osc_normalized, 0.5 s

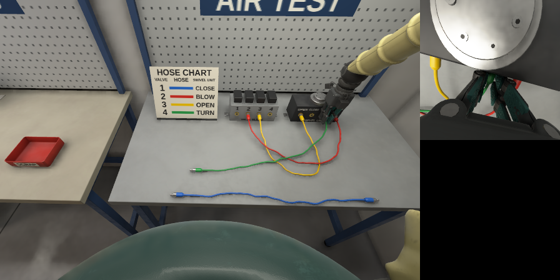R 772 -515 910, 0 0 -100, -1 -100 0, 15. Base. Camera 125 1 1523, 64 1 -77, 2 -100 0

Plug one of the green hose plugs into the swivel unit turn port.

[0.027, -0.001, 0.000, 0.003, -0.014, -0.006, 0.88, 0.000, 0.000, 0.000]
